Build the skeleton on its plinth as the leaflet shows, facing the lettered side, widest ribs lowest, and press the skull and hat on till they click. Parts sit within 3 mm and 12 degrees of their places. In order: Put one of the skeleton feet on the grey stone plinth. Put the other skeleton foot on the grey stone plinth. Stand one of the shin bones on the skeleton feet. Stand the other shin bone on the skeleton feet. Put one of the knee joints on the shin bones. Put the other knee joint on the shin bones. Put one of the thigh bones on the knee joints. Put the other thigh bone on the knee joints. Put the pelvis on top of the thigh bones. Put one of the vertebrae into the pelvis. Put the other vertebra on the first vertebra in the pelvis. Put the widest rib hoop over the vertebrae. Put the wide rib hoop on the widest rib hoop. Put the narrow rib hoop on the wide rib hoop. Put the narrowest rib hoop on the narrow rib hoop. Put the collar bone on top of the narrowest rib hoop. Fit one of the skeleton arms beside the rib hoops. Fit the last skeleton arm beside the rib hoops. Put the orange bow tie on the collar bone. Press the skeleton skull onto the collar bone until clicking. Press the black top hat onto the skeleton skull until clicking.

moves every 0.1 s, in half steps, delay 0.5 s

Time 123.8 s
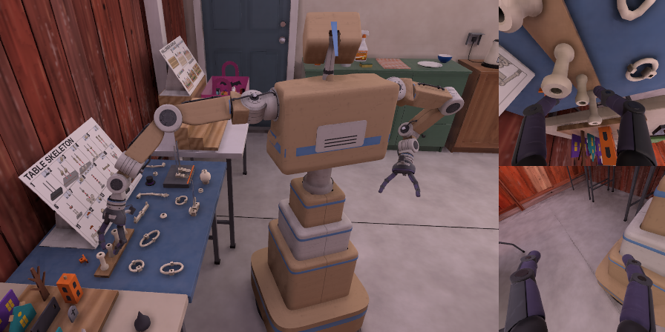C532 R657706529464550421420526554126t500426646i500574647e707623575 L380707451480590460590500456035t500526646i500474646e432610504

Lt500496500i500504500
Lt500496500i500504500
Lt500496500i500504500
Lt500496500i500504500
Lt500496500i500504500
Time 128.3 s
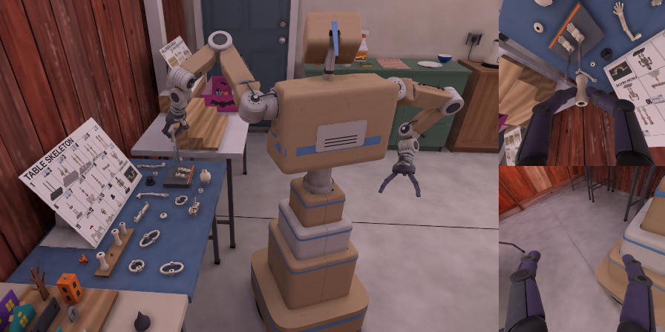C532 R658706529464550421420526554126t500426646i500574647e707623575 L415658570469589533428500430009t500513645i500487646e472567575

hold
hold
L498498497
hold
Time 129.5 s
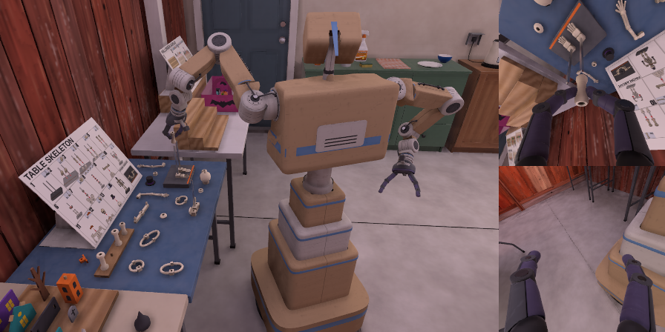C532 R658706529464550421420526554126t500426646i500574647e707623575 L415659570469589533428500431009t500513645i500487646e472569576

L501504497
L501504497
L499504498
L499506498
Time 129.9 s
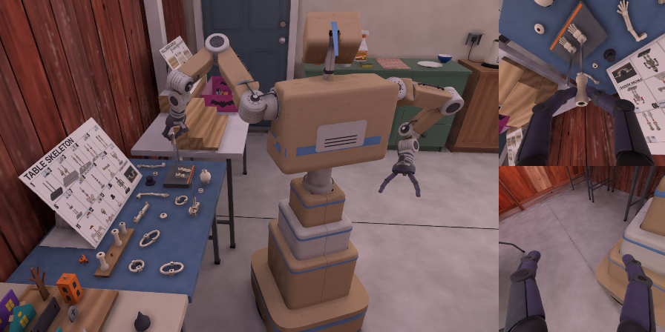C532 R658706529464550421420526554126t500426646i500574647e707623575 L415661570470589534427502431009t500513645i500487646e470570575

L499506498
L501504497
L501504497
hold
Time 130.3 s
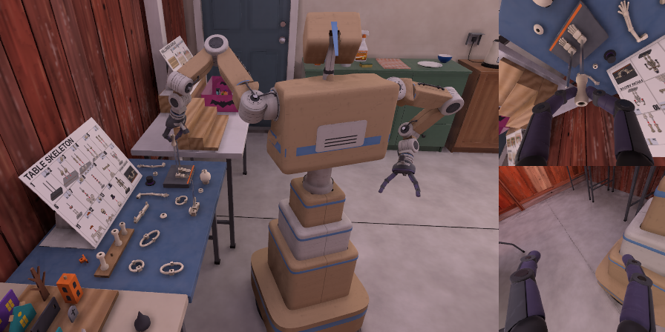C532 R658706529464550421420526554126t500426646i500574647e707623575 L415663570470589534428502431009t500513645i500487646e469571576

hold
hold
L500516496503500501500
L501534494504500502500
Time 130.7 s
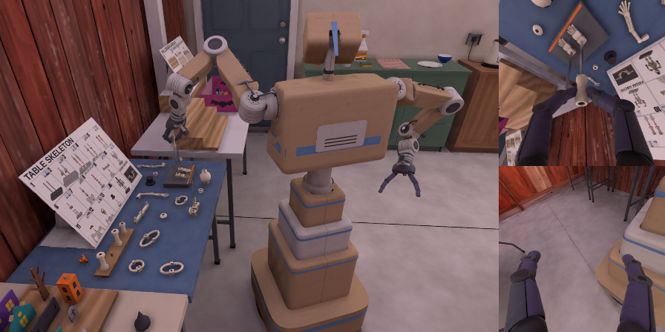C532 R658706529464550421420526554126t500426646i500574647e707623575 L415664570470589534428502431009t500513645i500487646e468572576

L501550494
L501558497503500501500
L501564497
L501562497
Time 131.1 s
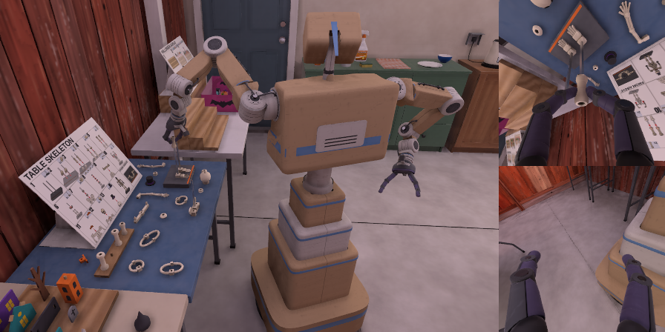C532 R658706529464550421420526554126t500426646i500574647e707623575 L415665570470589534427502431009t500513645i500487646e468572576

L501564497
L501562497
L501556497
L501550497
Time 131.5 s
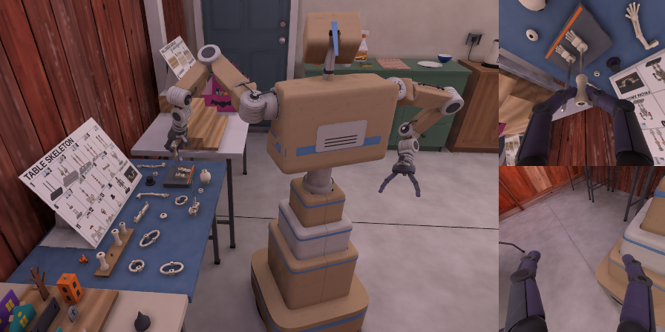C532 R658706529464550421420526554126t500426646i500574647e707623575 L415677570470588536428503431009t500513645i500487646e462580577

L499536498
L499524498
L501516497
L501510497
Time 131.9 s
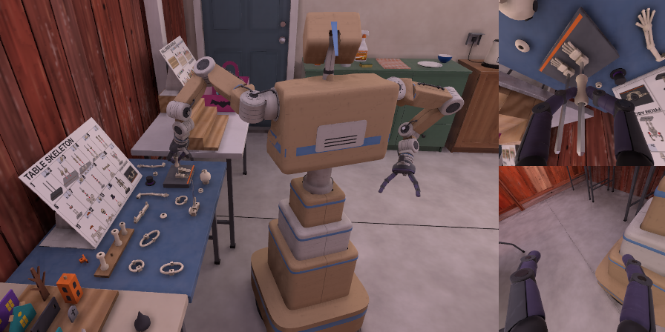C532 R658706529464550421420526554126t500426646i500574647e707623575 L415693570470588536427503431009t500513645i500487646e457594578

L501504497
hold
hold
Lt500491496i500513494
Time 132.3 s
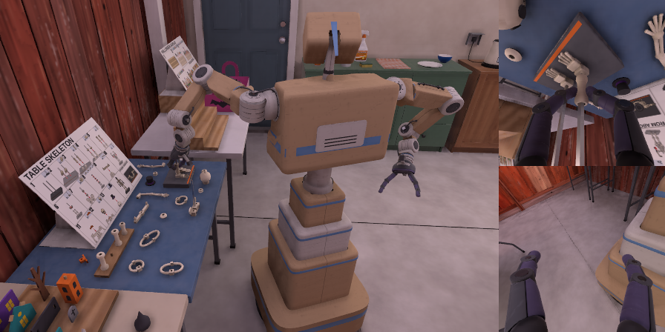C532 R658706529464550421420526554126t500426646i500574647e707623575 L415699570470588536427503431009t500513645i500487646e456599578

Lt500497499i500505499
Lt500501500i500499500
Lt500503500i500497500
Lt500505500i500495500
Lt500513500i500488500
Lt500510500i500490500
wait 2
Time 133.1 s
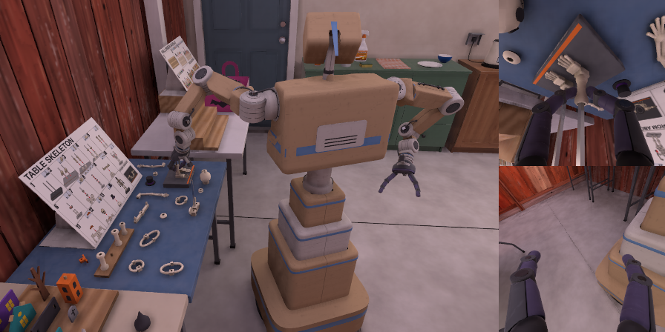C532 R658706529464550421420526554126t500426646i500574647e707623575 L415700570469588536428503431011t500514646i500486646e456601578

hold
L501498497
L507496489500502500500
L515496479500506500500
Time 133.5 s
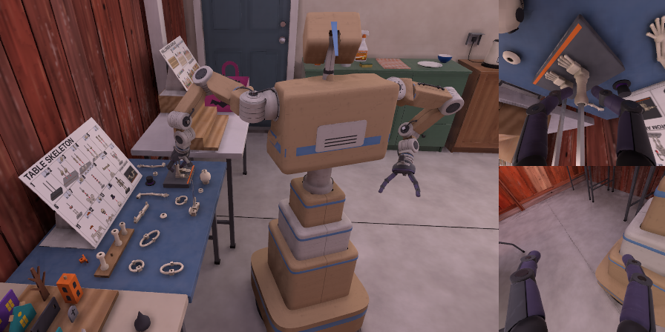C532 R658706529464550421420526554126t500426646i500574647e707623575 L415701570469588536427503431032t500525646i500477646e456601578

L515496472500518500500
L513496468499530498500e457498458
L511494460499542498500e440488434
L505494452500552500500e436478417
L502494440499562498500e435478399
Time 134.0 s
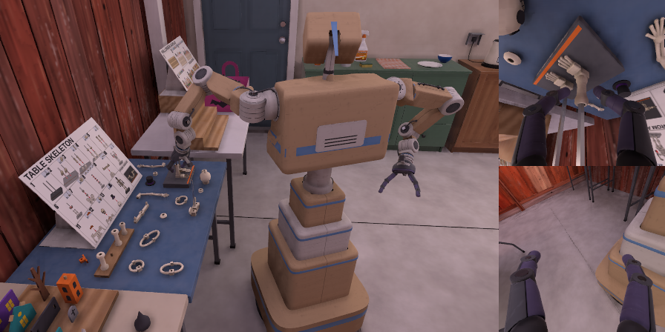C532 R658706529464550421420526554126t500426646i500574647e707623575 L416700569470588536427503432035t500526646i500474646e456601578

L500494429497570499500e443474390
L498494426496576500500e460482405
L496494425494580499500e470494415
L492494427496580500500e480504437
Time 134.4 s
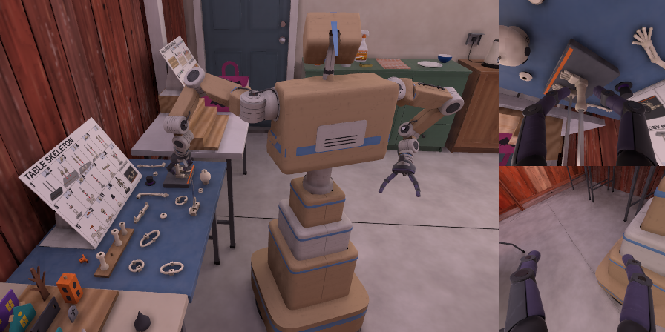C532 R658706529464550421420526554126t500426646i500574647e707623575 L419700562478589541414503448036t500526646i500474646e447600568

L489496426494580501500e485512450
L486496429495580503500e489514460
L485494434495578503500e493520469
L485494434495578503500e495516473
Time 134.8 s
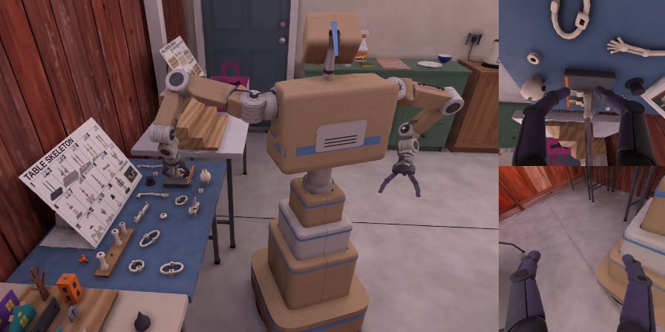C532 R657706529464550421420526554126t500426646i500574647e707623575 L419699548500589545400502497036t500526646i500474646e435595547

L482496438498576504500e493516478
L480496437499578503500e495522477
L478496438499580503500
L475496440499580503500
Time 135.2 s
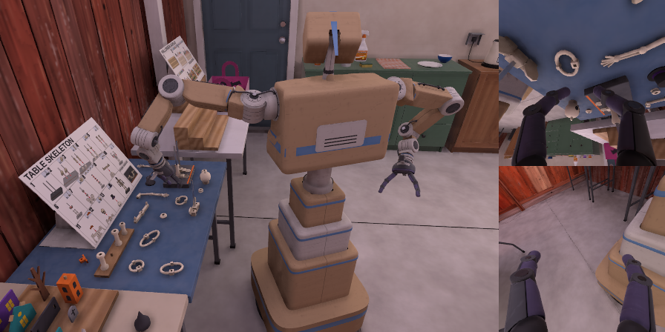C532 R657706529464550421420526554126t500426646i500574647e707623575 L417698533524591533416502555036t500526646i500474646e431597534

L472494444500580500500e497518492
L471492445500578500500
L469492444500580500500
L467490447499580498500
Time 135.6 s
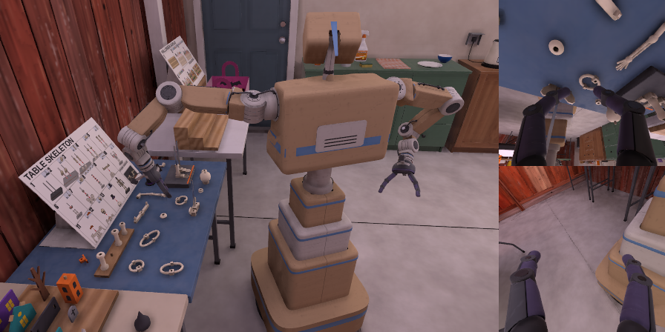C532 R657706529464550421420526554126t500426646i500574647e707623575 L414698519536592513461502592036t500526646i500474646e430601528

L464488450498578497500e504514514
L463484452498578497500
L461480456498580497500e505512535
L456476457496580498500e507514541
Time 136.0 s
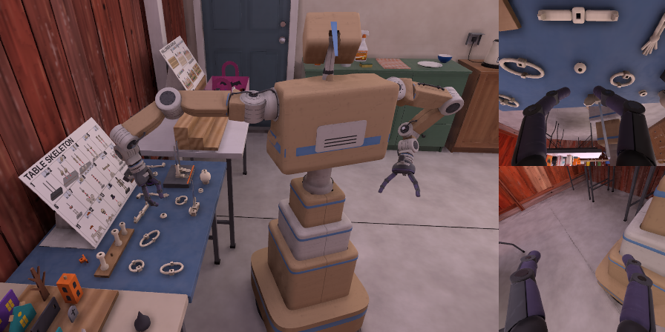C532 R657706529464550421420526554126t500426646i500574647e707623575 L408697506537593491521501598036t500526646i500474646e430606526

L455474458494580499500e508520542
L452476461496580500500
L454480465497578499500
L459490469497574499500
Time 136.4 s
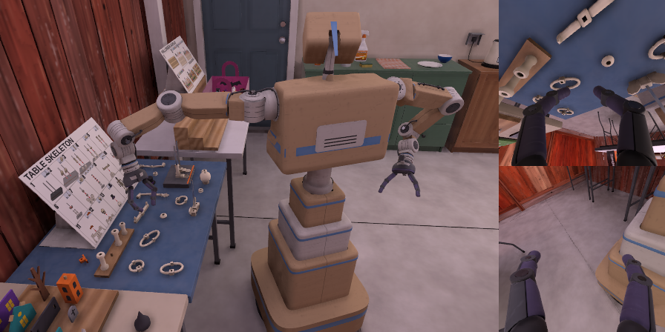C532 R657706529464550421420526554126t500426646i500574647e707623575 L400695494527592470573501569036t500526646i500474646e430610529

L468504475498568501500
L480514484499556503500
L492520491498538501500
L500520496500522500500
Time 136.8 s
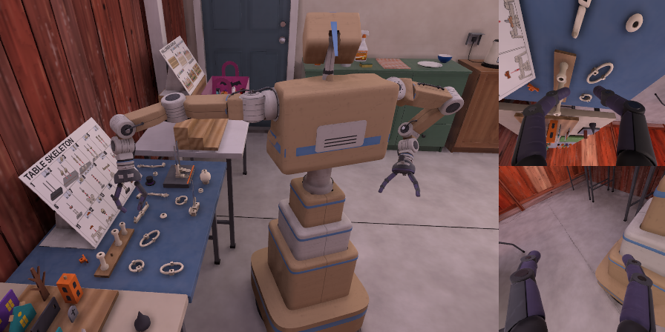C532 R657706529464550421420526554126t500426646i500574647e707623575 L390690484506590457599501515036t500526646i500474646e431614537

L502518499500510500500
L502512499
L502510499501500502500
hold
